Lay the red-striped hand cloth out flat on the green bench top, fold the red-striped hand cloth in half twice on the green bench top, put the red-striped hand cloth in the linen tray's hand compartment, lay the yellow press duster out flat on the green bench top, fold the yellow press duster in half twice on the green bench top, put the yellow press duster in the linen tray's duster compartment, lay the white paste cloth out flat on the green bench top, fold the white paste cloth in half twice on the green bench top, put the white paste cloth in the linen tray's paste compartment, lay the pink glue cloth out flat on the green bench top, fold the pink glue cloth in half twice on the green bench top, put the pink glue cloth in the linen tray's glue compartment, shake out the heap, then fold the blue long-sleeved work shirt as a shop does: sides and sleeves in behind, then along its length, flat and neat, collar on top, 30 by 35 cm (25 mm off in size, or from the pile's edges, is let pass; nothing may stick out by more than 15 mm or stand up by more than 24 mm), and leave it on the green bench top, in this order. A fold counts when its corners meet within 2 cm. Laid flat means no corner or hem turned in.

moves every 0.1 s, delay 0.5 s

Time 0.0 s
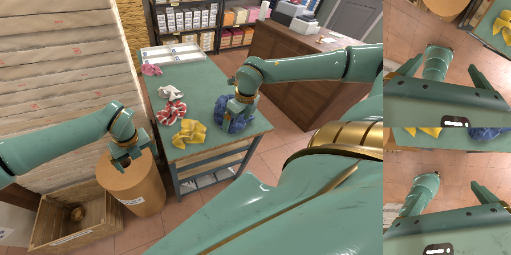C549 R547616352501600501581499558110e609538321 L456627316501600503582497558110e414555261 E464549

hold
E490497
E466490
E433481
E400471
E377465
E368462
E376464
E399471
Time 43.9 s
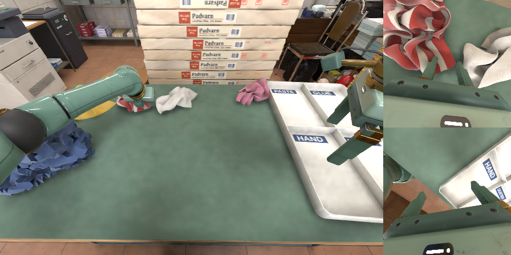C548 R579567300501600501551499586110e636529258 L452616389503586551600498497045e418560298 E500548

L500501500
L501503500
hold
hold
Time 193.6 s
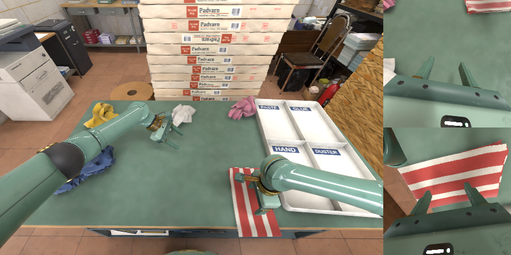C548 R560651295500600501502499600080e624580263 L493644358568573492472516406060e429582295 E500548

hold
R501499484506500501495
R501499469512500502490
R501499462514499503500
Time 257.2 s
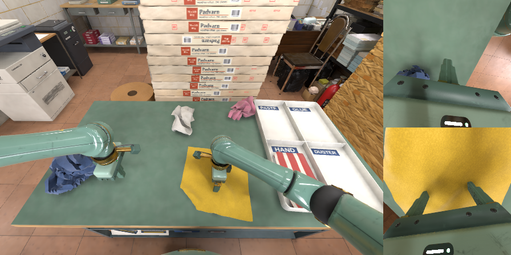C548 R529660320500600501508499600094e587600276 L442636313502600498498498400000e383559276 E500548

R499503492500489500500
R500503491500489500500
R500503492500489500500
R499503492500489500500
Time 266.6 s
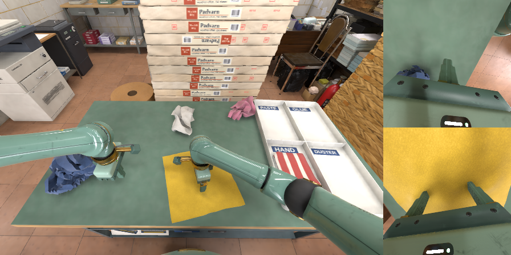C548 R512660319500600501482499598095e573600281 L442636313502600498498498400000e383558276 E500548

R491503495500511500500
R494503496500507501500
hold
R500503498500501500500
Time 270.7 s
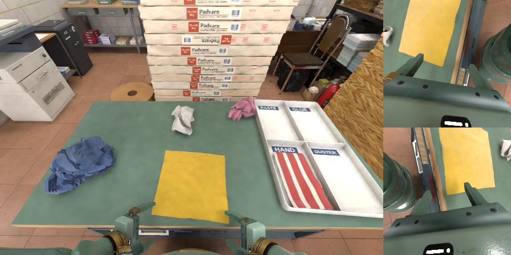C548 R534653275453571553502441581080e624591224 L472653280548573549497557418109e381583246 E500548

R497513503507499501496 L504517503507501498500e508512498
R497513504507499501493 L504516503507501499500
R497513504507499501500 L504517503507501499500
R498513503507499501500 L504517502506501499500
R498512502 L502515502
R499511502 L500512503501500500500
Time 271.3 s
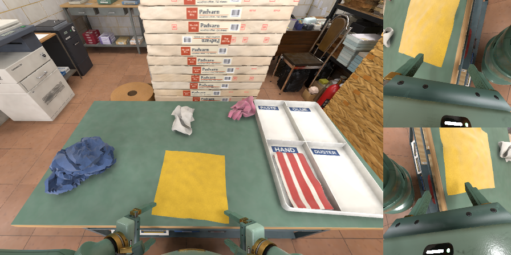C548 R533656275452568556502437578083e623592223 L473656281549570552497561421109e382585245 E500548

R501511502 L500511503
R501510501 L500510502
R500506501 L500506501
R501503500
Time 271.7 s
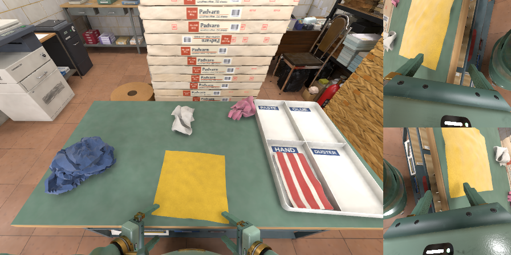C548 R532662277450561562502430571076e619595219 L474663282551563558497568427109e386591244 E500548

hold
hold
R501502497499500500496 L499501496499500500490
R501501495499500500492 L499499493498500500480
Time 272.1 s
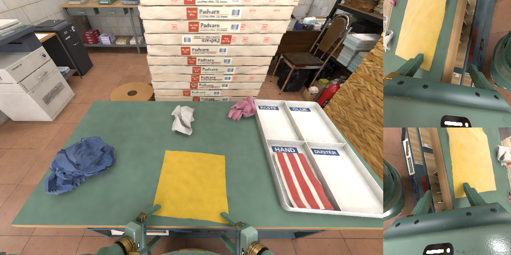C548 R532666278450560562502429570076e617597218 L475668283552563558497569428110e388593244 E500548

R501501494 L499500490
R501502493498500499495 L499502490497500501489
R501501493 L500501490
R501502492498500500494 L500502488497500501489
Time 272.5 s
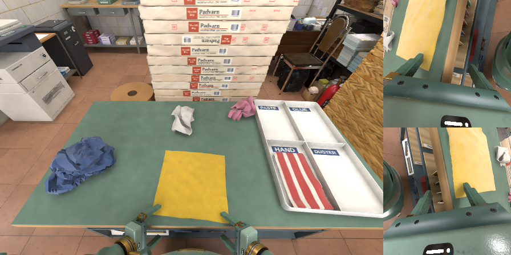C548 R532666278450559563502428570076e617598218 L475668284552562559497570429110e388593244 E500548

R502501492 L499501489
R502502492498500500495 L499502489496500500488
R501501493 L499500490
R501501493498500499495 L499502489496500501489
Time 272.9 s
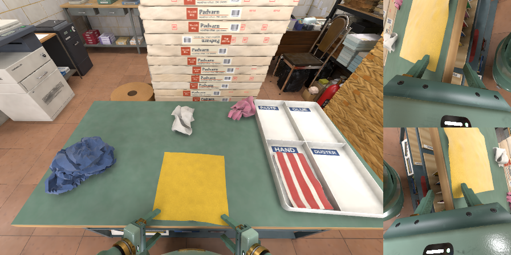C548 R532665277450559563502428569065e617597216 L475666282552561560497571430082e387593242 E500548

R501501493 L499501490
R501501493 L499502489
R501497494 L499498492e498497502
R501493497498500500500 L499495496
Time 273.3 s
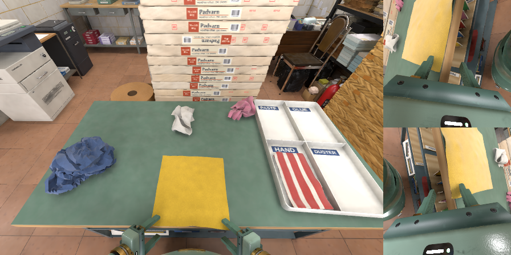C548 R532665274449558563502427569057e617596214 L475664278552560560498572430063e387592240 E500548

R500493505 L500494505
R500496511 L501496511
R499498514 L501497514
R499498514 L501497514
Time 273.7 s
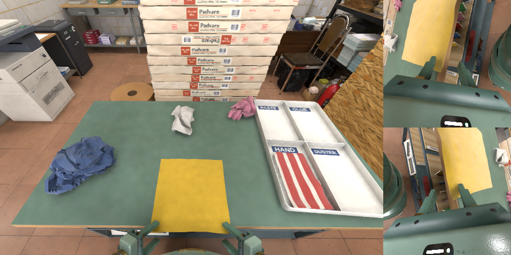C548 R533664272450559563502428569053e618595213 L475663275552561560497571429053e386592239 E500548

R500499508 L500498508
hold
hold
hold
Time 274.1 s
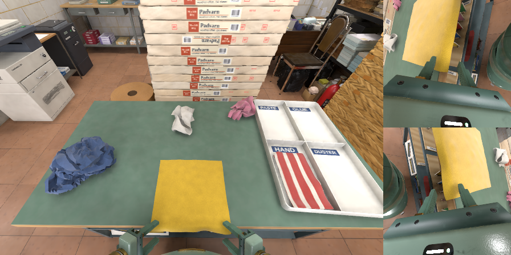C548 R533662274450560562502429570052e619595216 L475661276551563558497569428052e385590241 E500548

hold
hold
R500500501
hold
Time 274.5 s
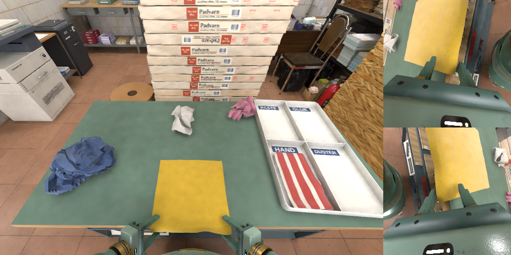C548 R533661277450560562502429570052e619595218 L475661279551563558497569428052e385590242 E500548

hold
hold
R500498498500500500494 L500498498500500500494
R500495496500500500488 L500495496500500500488
R500493495 L500494495
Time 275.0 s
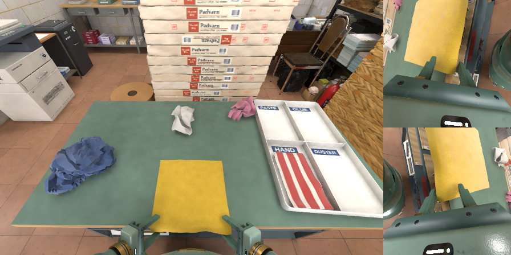C548 R533661277450560562502429570052e619595218 L475661279551563558497569428052e385590242 E500548

R500494496500500500491 L500494496500500500491
R500496497 L500495497
R500496499500500500492 L500496499500500500492
R500497500 L499497500
R500497500 L499497500
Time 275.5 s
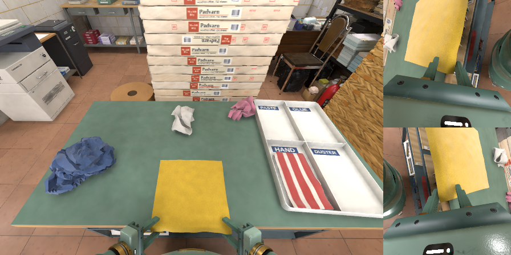C548 R533660276450560562502429570040e620594217 L475659278551563558497569428040e385590242 E500548

hold
hold
hold
R500500500500500500492 L500500500500500500492
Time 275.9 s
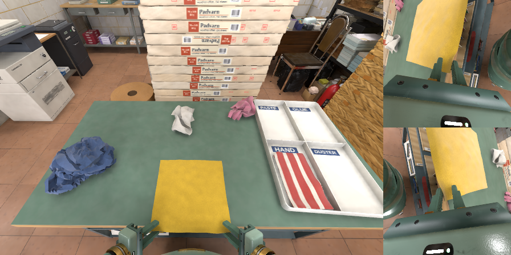C548 R533658275450560562502429570023e621593217 L475657277551563558497569428023e384589241 E500548

hold
R500499500
hold
R500499500500500500494 L500499499500500500494
L501499499
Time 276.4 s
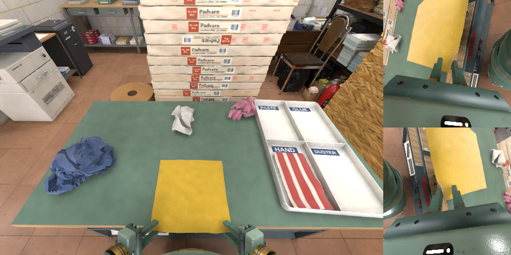C548 R533658275450560562502429570022e621593217 L475657277551563558497569428023e384589241 E500548

hold
hold
R500500500500500500491 L500500500500500500492
hold
